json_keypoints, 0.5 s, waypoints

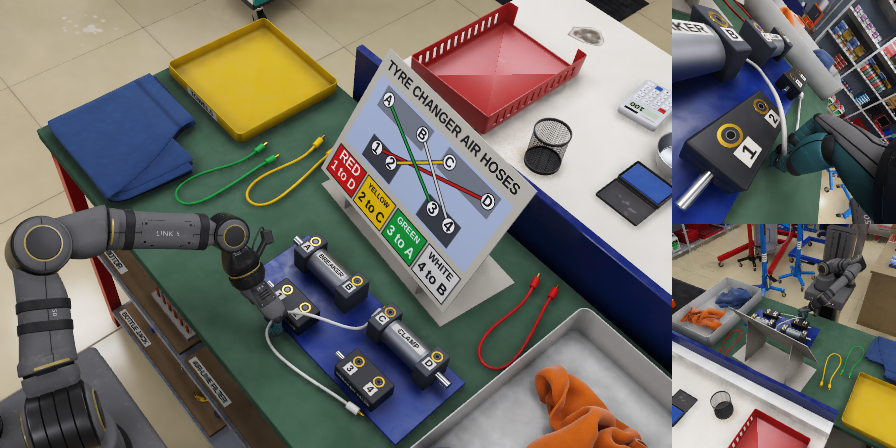R 456 23 23, 0 0 -100, 0 -100 0, 0, tips 13 34 105, 18 39 104, 4 45 106. Base. Camera 36 -594 1315, 41 45 -80, 77 -63 4
{"arm": {"points": [455.7, 22.8, 142.8, 456.0, 32.6, 22.8, 456.1, 12.6, 22.8], "thumb": [12.6, 33.9, 104.9], "index": [18.0, 38.7, 104.3], "middle": [4.0, 44.7, 106.2]}, "base": [0.0, 0.0, 0.000]}

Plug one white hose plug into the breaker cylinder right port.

{"arm": {"points": [453.3, 16.1, 170.6, 454.4, 27.1, 50.7, 454.5, 7.1, 50.6], "thumb": [14.5, 50.6, 98.5], "index": [16.9, 32.9, 101.1], "middle": [4.2, 37.2, 102.4]}, "base": [0.0, 0.1, 0.000]}
